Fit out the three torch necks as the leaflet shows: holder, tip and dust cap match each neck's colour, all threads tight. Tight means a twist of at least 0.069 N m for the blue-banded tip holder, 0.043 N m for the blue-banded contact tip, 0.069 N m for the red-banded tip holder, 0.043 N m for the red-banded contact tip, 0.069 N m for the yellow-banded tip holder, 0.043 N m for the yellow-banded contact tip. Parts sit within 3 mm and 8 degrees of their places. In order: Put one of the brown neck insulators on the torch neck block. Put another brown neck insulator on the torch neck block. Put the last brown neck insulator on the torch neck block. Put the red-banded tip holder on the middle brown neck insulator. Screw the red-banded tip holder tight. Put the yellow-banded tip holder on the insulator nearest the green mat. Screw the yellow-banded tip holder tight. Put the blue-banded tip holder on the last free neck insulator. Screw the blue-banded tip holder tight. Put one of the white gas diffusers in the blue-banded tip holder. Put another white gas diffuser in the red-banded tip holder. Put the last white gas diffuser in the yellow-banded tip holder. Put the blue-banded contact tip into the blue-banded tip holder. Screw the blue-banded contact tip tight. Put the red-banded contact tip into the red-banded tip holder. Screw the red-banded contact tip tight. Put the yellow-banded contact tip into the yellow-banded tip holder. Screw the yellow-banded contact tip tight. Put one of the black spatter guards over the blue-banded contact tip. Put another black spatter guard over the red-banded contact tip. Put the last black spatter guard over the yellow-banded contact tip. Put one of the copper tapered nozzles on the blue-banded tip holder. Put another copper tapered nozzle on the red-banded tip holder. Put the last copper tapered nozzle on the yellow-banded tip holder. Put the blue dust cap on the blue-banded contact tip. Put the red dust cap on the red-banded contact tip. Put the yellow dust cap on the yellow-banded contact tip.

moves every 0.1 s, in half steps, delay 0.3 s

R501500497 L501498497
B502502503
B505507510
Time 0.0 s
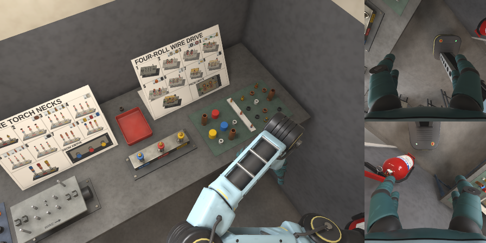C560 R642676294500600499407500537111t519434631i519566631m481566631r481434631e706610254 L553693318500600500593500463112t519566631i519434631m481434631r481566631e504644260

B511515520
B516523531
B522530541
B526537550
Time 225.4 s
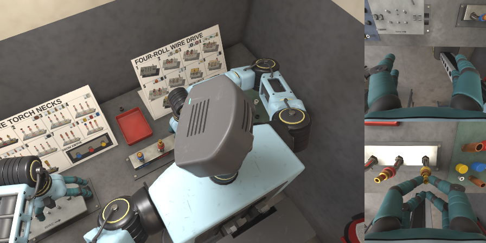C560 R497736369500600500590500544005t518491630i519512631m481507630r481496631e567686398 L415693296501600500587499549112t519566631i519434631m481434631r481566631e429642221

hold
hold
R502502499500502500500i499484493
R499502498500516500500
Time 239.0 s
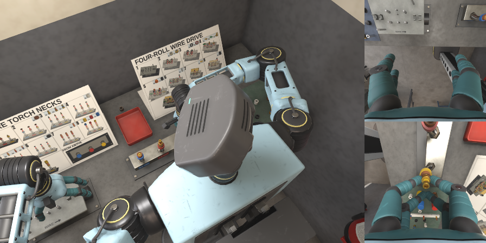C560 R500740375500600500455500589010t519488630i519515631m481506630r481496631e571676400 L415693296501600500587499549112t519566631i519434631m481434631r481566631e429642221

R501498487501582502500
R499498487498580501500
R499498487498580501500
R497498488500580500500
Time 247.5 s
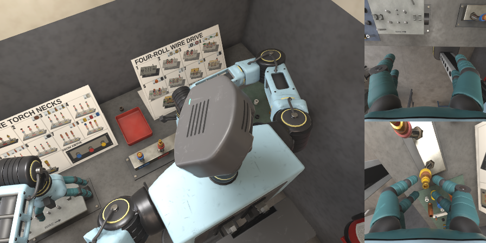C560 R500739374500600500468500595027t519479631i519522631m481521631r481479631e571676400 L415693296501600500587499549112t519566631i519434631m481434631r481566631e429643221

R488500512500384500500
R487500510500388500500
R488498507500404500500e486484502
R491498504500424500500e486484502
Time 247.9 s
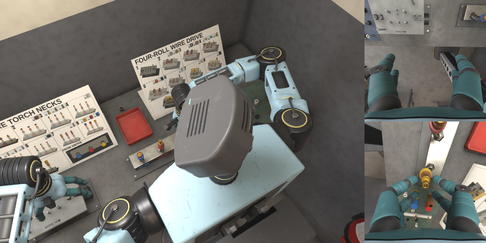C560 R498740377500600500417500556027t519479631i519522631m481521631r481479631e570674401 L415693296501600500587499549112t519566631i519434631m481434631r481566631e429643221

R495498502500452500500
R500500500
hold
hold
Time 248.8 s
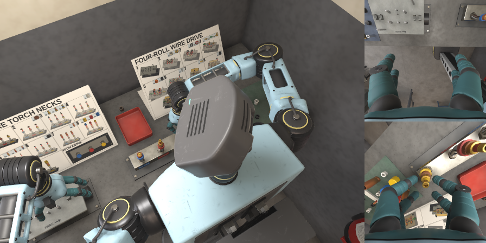C560 R496740378501600500400501509026t519479631i519522631m481521631r481479631e568672401 L415693296501600500587499549112t519566631i519434631m481434631r481566631e429643221

hold
Rt500505500i500496500m500496500r500506500
Rt500505500i500496500m500496500r500506499
Rt500505500i500496500m500496500r500506499
Rt500505500i500496500m500496500r500506500
Rt499500500i500501500m500496500
Ri500501500m500496501r500504501
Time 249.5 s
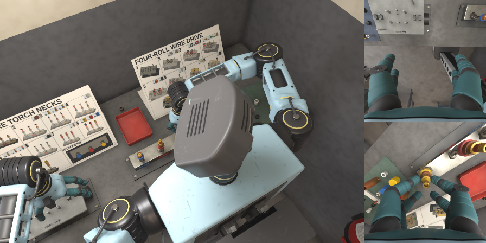C560 R496740378501600500400501509016t519485631i519517631m481516631r481486631e568672401 L415693296501600500587499549112t519566631i519434631m481434631r481566631e429643221

Rm500496500r500505500
Rm500495500r500505500
Rt501500500m500495500
Rm500495500
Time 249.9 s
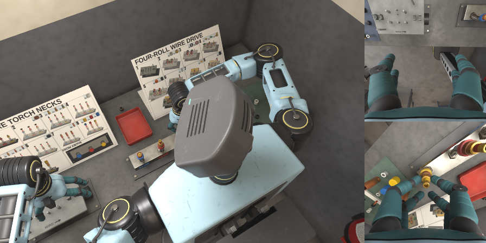C560 R496740378501600500400501509016t518486631i519518631m481512631r481491631e568672401 L415693296501600500587499549112t519566631i519434631m481434631r481566631e429643221

Rt500501500i500499500m500497500
Rt500509496i500487495m500489494r500513493
Rt500517493i500475489m500478487r500524486
Rt500521489i500468483m500470480r500531478
Ri500470483m500471481r500530479
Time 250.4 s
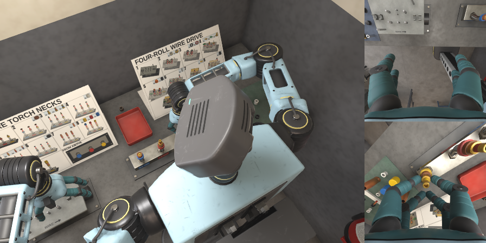C560 R496740378501600500400501509015t519486631i519517631m481508632r481494632e568672401 L415693296501600500587499549112t519566631i519434631m481434631r481566631e429643221

R504498498m500472481
hold
R505498496500512500500t500518491
R509498496500536500500
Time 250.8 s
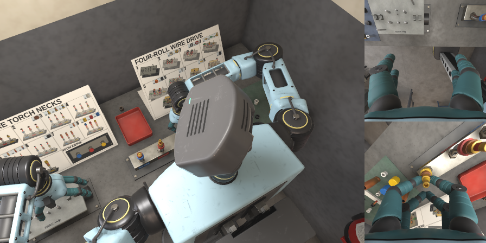C560 R496740378501600500400501509010t518489630i519515631m481506631r481497631e568672401 L415693296501600500587499549112t519566631i519434631m481434631r481566631e429643221

R513498494500560500500
R514498492500574500500
R513498490500580500500
R513498490500580500500
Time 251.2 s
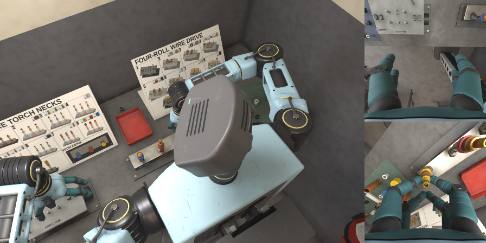C560 R497740378500600500404501529010t518489630i519515631m481506630r481497631e569672401 L415693296501600500587499549112t519566631i519434631m481434631r481566631e429643221

R512498488500582500500
R511498486500582500500
R509498485500582500500
R509498485500582500500
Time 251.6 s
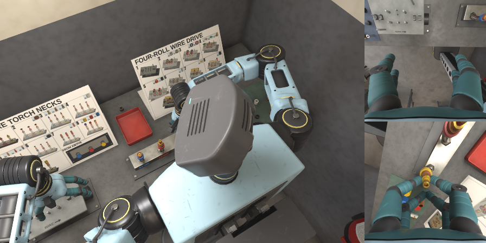C560 R499740376500600500427501568010t518489630i519515631m481506630r481497631e570674401 L415693296501600500587500549112t519566631i519434631m481434631r481566631e429643221

R506498484500580500500
R504498485500580500500
R502498484501580502500
R500498485501582502500
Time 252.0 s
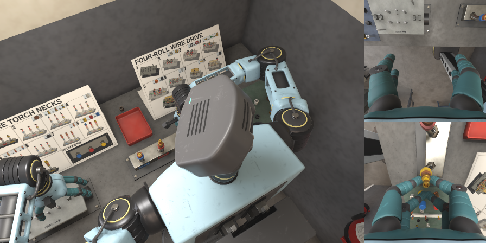C560 R500740374500600500464501593009t518489630i519515631m481506630r481497631e571676400 L415693296500600500587500549112t519566631i519434631m481434631r481566631e429643221

R500498485501582502500
R498498486500582500500
R496498486500580500500
R494498487500580500500
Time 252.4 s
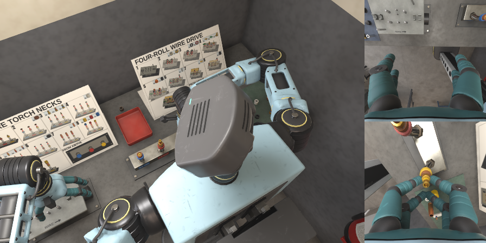C560 R500740372500600500503500600009t518489630i519515630m481506630r481497631e571678400 L415693296500600500587500549112t519566631i519434631m481434631r481566631e429643221

R493498490501580502500
R492498491501582502500
R492498491501582502500
R490498491500582500500
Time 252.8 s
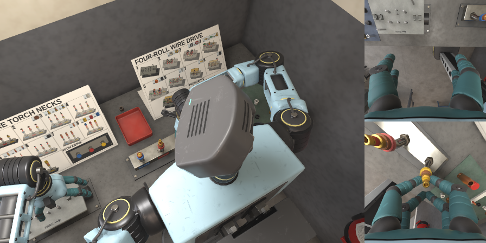C560 R500740370500600500546500589009t518489630i519514630m481506630r481497631e570680400 L415693296500600500587500549112t519566631i519434631m481434631r481566631e429643221

R489498494500582500500t501518491i499470483
R489498496500582500500i499470483
R488498497501582502500i499471483
R488498499503580501500i499471483
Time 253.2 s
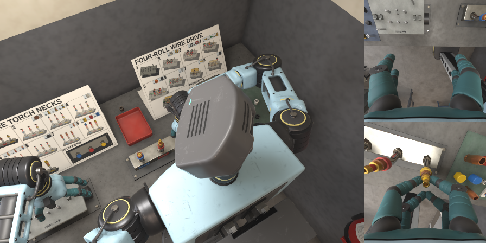C560 R498740368500600500583500555009t518489630i519514630m481506630r481497631e568682399 L415693296501600500587499549112t519566631i519434631m481434631r481566631e429643221

R487498501503580501500i499470483
R488498503502580499500i499471483
R487498506500582500500i499471483
R488500507500582500500i499470483
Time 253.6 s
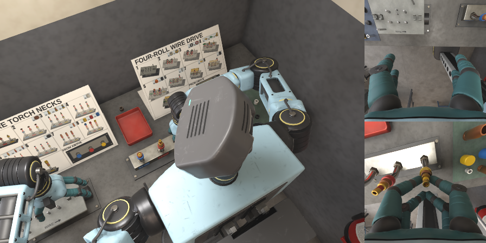C560 R496740368500600500598500519009t518489630i519514630m481506630r481497631e566685398 L415693296501600500587499549112t519566631i519434631m481434631r481566631e429643221

R490500511501582502500i499470483
R491498510503582501500i499470483
R492498512503582501500i498470483
R495498513502582499500i498471483
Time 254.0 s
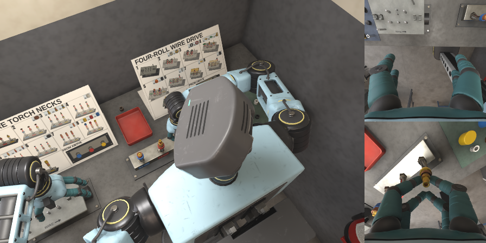C560 R493740368500600500597500474009t518489630i519514630m481506630r481497631e564687397 L415693296501600500587499549112t519566631i519434631m481434631r481566631e429643221

R496498515500582500500i498470483
R498498516500582500500i498470483
R498498516502582499500i498470483
R500498515502582499500i498470483
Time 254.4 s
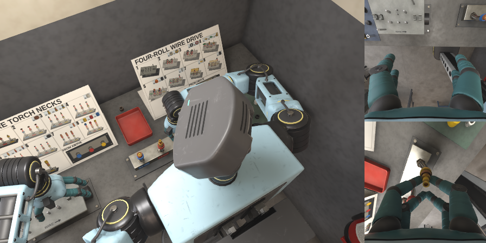C560 R491740369500600500575500434009t518489630i519514630m481506630r481497631e563690396 L415693296501600500587499549112t519566631i519434631m481434631r481566631e429643221

R503498516502580499500i498470483e498506496
R505500515502580499500i498470483e501506497
R506500515502580499500i498470483
R508498514502582499500i498470482
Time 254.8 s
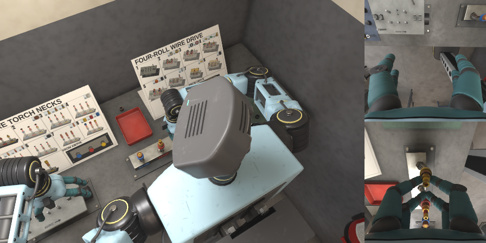C560 R490740371500600500539500408009t518489630i519514630m481506630r481497631e563692395 L415693296501600500587499549112t519566631i519434631m481434631r481566631e429643221

R508498514500582500500i498470483
R510498513500582500500i498470483
R512498512500580500500i498470483
R513498510500580500500i498470482
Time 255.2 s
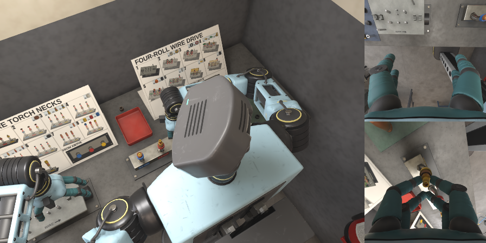C560 R490740374500600500489500401009t518489630i519514630m481506630r481497631e564693394 L415693296501600500587499549112t519566631i519434631m481434631r481566631e429643221

R515498509499580498500i498470482
R517498508499582498500i498470482
R516498506501568497500i498470483
R512498503502544499500i498470482
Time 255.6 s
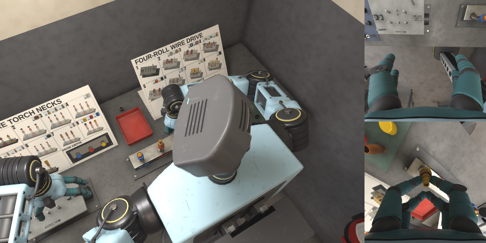C560 R491740376500600500447500415009t518489630i519514630m481506630r481497631e565696393 L415693296501600500587499549112t519566631i519434631m481434631r481566631e429643221

Ri498470482
Ri498470482
R507498497i498470482
Ri498470482
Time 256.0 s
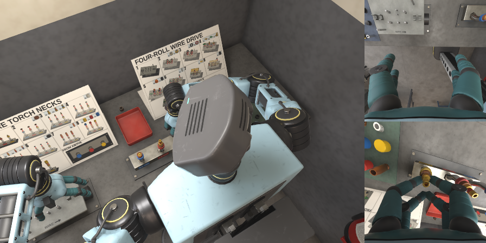C560 R492740377500600500428500431009t518489630i519514630m481506630r481497631e566697393 L415693296501600500587499549112t519566631i519434631m481434631r481566631e429643221

R504498498500500500500i498470482
Ri498470482
Ri498470482
Rt501518492i498470483
R504498498500500500500i498470483
Ri498470482
